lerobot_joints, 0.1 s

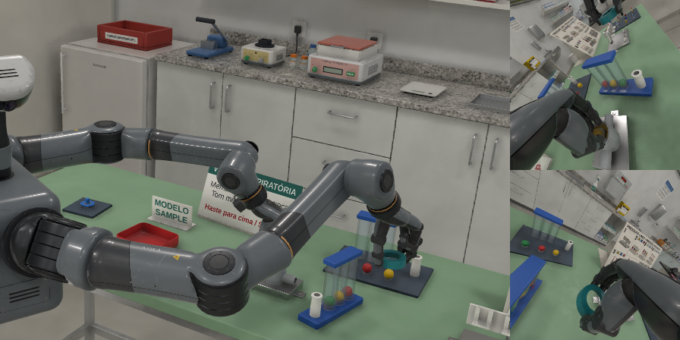R joints 62 70 -37 76 71 -74 19, 703 -437 189, 0 0 -100, 100 -5 0, 50, tips 17 12 123, 26 79 125, 6 78 125, -14 42 57. L joints 91 22 -72 60 -105 59 -151, 629 -161 88, 0 0 -100, -85 52 0, 17, tips 17 -30 123, 25 -62 125, 6 -63 124, -13 -41 66. Torso joints 529. Base. Camera -359 -1312 859, 58 74 -35, 80 -60 7
{"right_j1.pos": 61.8, "right_j2.pos": 70.3, "right_j3.pos": -37.2, "right_j4.pos": 75.9, "right_j5.pos": 70.7, "right_j6.pos": -73.7, "right_j7.pos": 18.9, "right_grip.pos": 52, "right_thumb_x.pos": 17.1, "right_thumb_y.pos": 12.3, "right_thumb_z.pos": 123.5, "right_index_x.pos": 26.4, "right_index_y.pos": 78.8, "right_index_z.pos": 124.7, "right_middle_x.pos": 5.6, "right_middle_y.pos": 77.8, "right_middle_z.pos": 124.7, "right_ring_x.pos": -13.5, "right_ring_y.pos": 42.5, "right_ring_z.pos": 56.7, "left_j1.pos": 91.3, "left_j2.pos": 21.6, "left_j3.pos": -71.7, "left_j4.pos": 59.6, "left_j5.pos": -105.3, "left_j6.pos": 58.9, "left_j7.pos": -151.2, "left_grip.pos": 17, "left_thumb_x.pos": 16.8, "left_thumb_y.pos": -29.7, "left_thumb_z.pos": 123.4, "left_index_x.pos": 24.9, "left_index_y.pos": -62.3, "left_index_z.pos": 124.7, "left_middle_x.pos": 5.6, "left_middle_y.pos": -63.4, "left_middle_z.pos": 124.1, "left_ring_x.pos": -13.1, "left_ring_y.pos": -40.6, "left_ring_z.pos": 66.3, "t1.pos": 529.2, "forward.pos": 0.0, "left.pos": 0.0, "turn_left.pos": 0.0}

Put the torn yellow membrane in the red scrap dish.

{"right_j1.pos": 61.8, "right_j2.pos": 70.3, "right_j3.pos": -37.3, "right_j4.pos": 75.8, "right_j5.pos": 70.7, "right_j6.pos": -73.7, "right_j7.pos": 18.8, "right_grip.pos": 36, "right_thumb_x.pos": 19.3, "right_thumb_y.pos": 42.4, "right_thumb_z.pos": 117.4, "right_index_x.pos": 25.5, "right_index_y.pos": 62.6, "right_index_z.pos": 121.9, "right_middle_x.pos": 5.6, "right_middle_y.pos": 62.9, "right_middle_z.pos": 120.7, "right_ring_x.pos": -13.3, "right_ring_y.pos": 41.7, "right_ring_z.pos": 57.3, "left_j1.pos": 90.8, "left_j2.pos": 21.5, "left_j3.pos": -72.1, "left_j4.pos": 59.7, "left_j5.pos": -105.7, "left_j6.pos": 58.3, "left_j7.pos": -151.0, "left_grip.pos": 15, "left_thumb_x.pos": 17.3, "left_thumb_y.pos": -33.2, "left_thumb_z.pos": 122.4, "left_index_x.pos": 24.9, "left_index_y.pos": -60.4, "left_index_z.pos": 124.2, "left_middle_x.pos": 5.6, "left_middle_y.pos": -62.8, "left_middle_z.pos": 124.5, "left_ring_x.pos": -13.3, "left_ring_y.pos": -40.2, "left_ring_z.pos": 66.0, "t1.pos": 529.2, "forward.pos": 0.0, "left.pos": 0.0, "turn_left.pos": 0.0}
